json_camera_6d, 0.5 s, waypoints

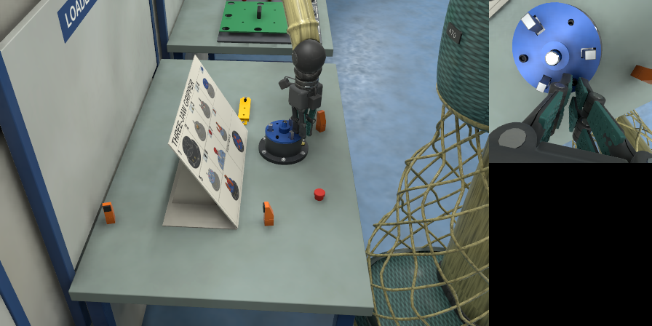R 168 -100 1471, 0 77 64, 81 -37 45, 9. Base. Camera 944, 0 -77 -63
{"arm": {"position": [0.168, -0.100, 1.471], "rotation": [-0.587, -0.514, 0.625, 0.809, -0.373, 0.454], "gripper": 0.009}, "base": [0.000, 0.000, 0.000]}

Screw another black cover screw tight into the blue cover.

{"arm": {"position": [0.169, -0.100, 1.472], "rotation": [-0.636, -0.490, 0.596, 0.772, -0.403, 0.492], "gripper": 0.024}, "base": [0.000, 0.000, 0.000]}
